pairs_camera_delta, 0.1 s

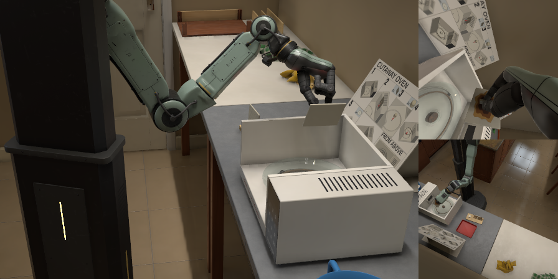R 302 -85 1481, 13 97 -19, 99 -12 6, 0, tips 19 48 148, 22 66 149, 8 54 75, -14 51 68. Base. Camera 821, 0 -89 -45

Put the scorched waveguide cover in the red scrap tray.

position x=+2 y=-34 z=+44 rotation rx=+8.7 ry=+0.5 rz=+0.2 grip=+1 thumb thumb_x=+4 thumb_y=+26 thumb_z=-11 index index_x=+5 index_y=-23 index_z=-11 middle middle_x=+0 middle_y=+0 middle_z=+0 ring ring_x=+0 ring_y=-1 ring_z=+0 | base forward=+0 left=+0 turn_left=+0.0
